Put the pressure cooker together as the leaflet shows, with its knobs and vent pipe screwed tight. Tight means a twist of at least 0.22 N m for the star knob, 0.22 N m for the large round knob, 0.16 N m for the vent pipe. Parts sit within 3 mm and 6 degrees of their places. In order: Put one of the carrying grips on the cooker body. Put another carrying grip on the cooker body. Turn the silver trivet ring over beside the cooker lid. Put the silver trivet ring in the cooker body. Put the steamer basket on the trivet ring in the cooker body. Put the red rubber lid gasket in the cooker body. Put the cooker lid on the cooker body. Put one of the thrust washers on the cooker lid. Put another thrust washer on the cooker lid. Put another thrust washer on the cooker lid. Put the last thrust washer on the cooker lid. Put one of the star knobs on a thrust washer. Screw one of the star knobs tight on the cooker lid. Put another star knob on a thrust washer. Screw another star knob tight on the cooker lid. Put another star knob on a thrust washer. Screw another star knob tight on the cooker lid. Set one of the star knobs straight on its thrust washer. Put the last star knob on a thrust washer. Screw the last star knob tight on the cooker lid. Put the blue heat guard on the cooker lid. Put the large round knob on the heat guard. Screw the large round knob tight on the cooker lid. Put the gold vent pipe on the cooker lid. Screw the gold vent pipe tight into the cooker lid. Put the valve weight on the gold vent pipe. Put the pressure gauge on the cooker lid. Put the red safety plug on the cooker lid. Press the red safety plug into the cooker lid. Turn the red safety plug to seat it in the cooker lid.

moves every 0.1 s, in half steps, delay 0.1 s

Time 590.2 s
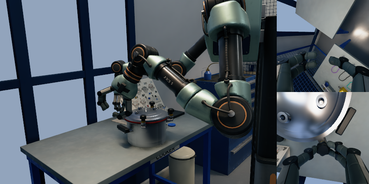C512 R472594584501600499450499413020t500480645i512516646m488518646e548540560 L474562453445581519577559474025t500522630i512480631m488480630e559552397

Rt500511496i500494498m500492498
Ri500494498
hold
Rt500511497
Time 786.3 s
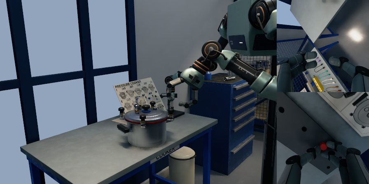C512 R556633693499600500497500600004t500487644i512516645m488501644e615540653 L534562479442581504581559495025t500522630i512480631m488480630e631552446

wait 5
R502486502i500494499
R502470500
R497454492m500499500
R488446477i500492497
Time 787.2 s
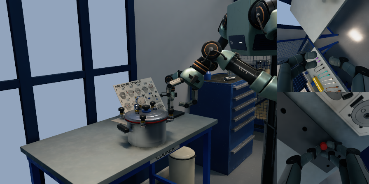C512 R556631693499600501497499600003t500488644i512517646m488501644e617540654 L534562479442581504581559495025t500522630i512480631m488480630e631552446

R472438453502496502500
R460436430502494502500m500499500
R455440416504490502500
R454444413504488504500
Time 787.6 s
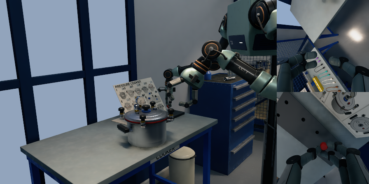C512 R550619684497600502495498600003t500488644i512517646m488500644e622540656 L534562479442581504581559494025t500522630i512480631m488480630e631552446

R455446418504486504500
R457446418504486504500
R455444416506484505500
R454442413506482505500
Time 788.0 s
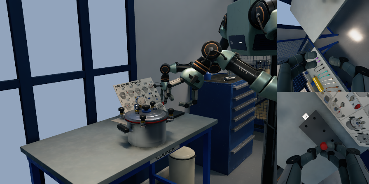C512 R541608667494600505485494599003t500488644i512517646m488500644e621544650 L534562479442581504581559495025t500522630i512480631m488480630e631552446

R454442413506482505500
R456440414508482505500
R456442414508480505500
R456444414508480505500
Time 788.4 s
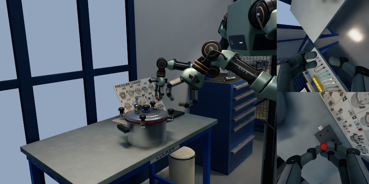C512 R531596649490599509473489596003t500488644i512517646m488500644e613550639 L534562479442581504581559495025t500522630i512480631m488480630e631552446

R453444415508482505500
R453444417508484503500
R453444417508484503500
R451444415508484503500
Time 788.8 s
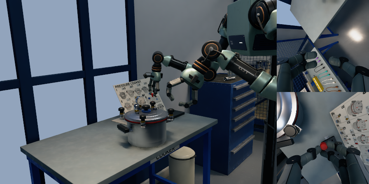C512 R520584632485598513461483590003t500488644i512517646m488500644e602553621 L534562479442581504581559495025t500522630i512480631m488480630e631552446

R454444413506486503500
R457448418504490502500
R460452426504492502500
R469462441504494502500
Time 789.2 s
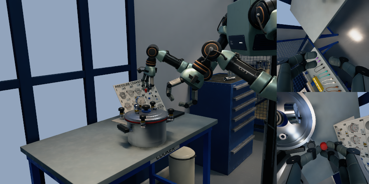C512 R510573614482597515453478585003t500488644i512517646m488500644e591549601 L534562479442581504581559495025t500522630i512480631m488480630e631552446

R478472458
R486482473
R493490487
hold
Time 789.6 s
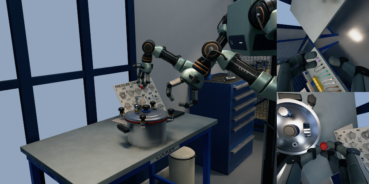C512 R504567604481597517451476584003t500488644i512517646m488500644e585545592 L534562478442581504581559495025t500522630i512480631m488480630e631552446

hold
hold
Rt500504499i500491497
hold
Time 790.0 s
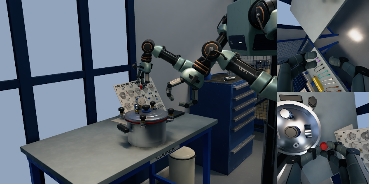C512 R504567603481597516451476584003t500488644i512517646m488500644e585544591 L534562479442581504581559495025t500522630i512480631m488480630e631552446

R504498502
hold
Rt500506498m500499500
hold
hold
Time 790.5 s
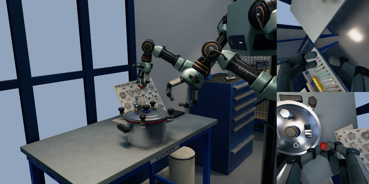C512 R504567603481597516451476584003t500488644i512516646m488499644e585544591 L534562479442581504581559495025t500522630i512480631m488480630e631552446

B496502500
B486510500
R506498501 B473519501
B463526501
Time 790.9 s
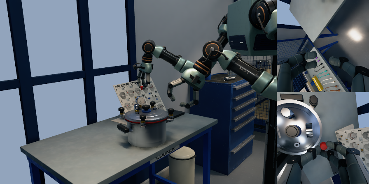C512 R506568602481597516451477584003t500488644i512516646m488499644e587544590 L536562477442581504581558494025t500522630i512480631m488480630e633552444

B459529501
B462527501
B472520501
B487509501
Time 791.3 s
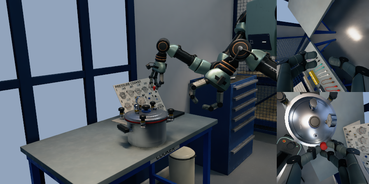C512 R525565587480597517451475583003t500488644i512516646m488499644e603545577 L555562462441581504580559495025t500522630i512480631m488480630e649551432

hold
hold
hold
hold
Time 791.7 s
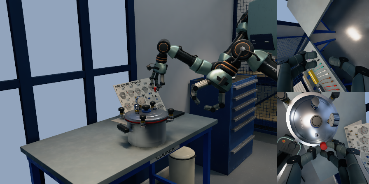C512 R523568588481597516450476584003t500488644i512516646m488499644e605544576 L553562463442581504581558495025t500522630i512480631m488480630e652552431

hold
hold
hold
hold
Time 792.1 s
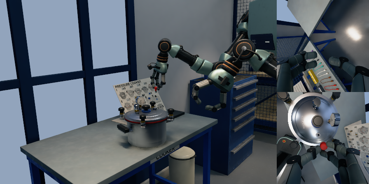C512 R525566586480597516450476583003t500488644i512516646m488499644e605545575 L556562461441581504581559495025t500522630i512480631m488480630e652551429

hold
hold
R504512500496500498500
R508528499493500493500
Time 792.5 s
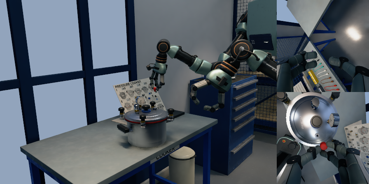C512 R524567587481597516450477583003t500488644i512516646m488499644e605544575 L554562463442581504581558495025t500522630i512480631m488480630e652552430

R506546501487500485500
R500556504482500480500
R499558506480500480500
R501554506483500484500
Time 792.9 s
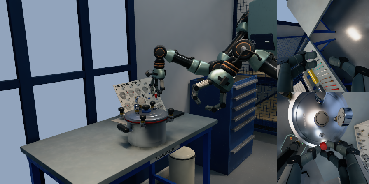C512 R524577587492600506448491585003t500488644i512516646m488499644e603544581 L555562462442581504581559495025t500522630i512480631m488480630e652552430

R504538504491500491500
R504526500
R504512498
hold
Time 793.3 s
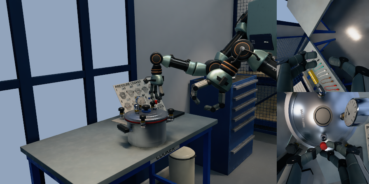C512 R524585587498600500448499585003t500488644i512516646m488499644e602543585 L554562462442581504581559495025t500522630i512480631m488480630e652552430

hold
hold
hold
hold
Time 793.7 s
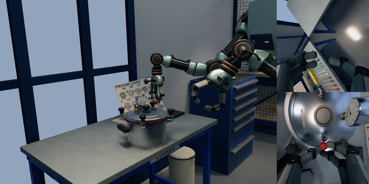C512 R525586587498600500448499585003t500488644i512516646m488499644e602543585 L554562462442581504581559495025t500522630i512480631m488480630e652552430

hold
R504496498
hold
R502498500
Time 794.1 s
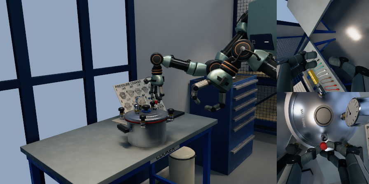C512 R525585587498600500448499585003t500488644i512516646m488499644e602543585 L555562462442581504581559495025t500522630i512480631m488480630e652552430

hold
hold
R494504497508500499500
R486508495516500497500
R487512493516500497500
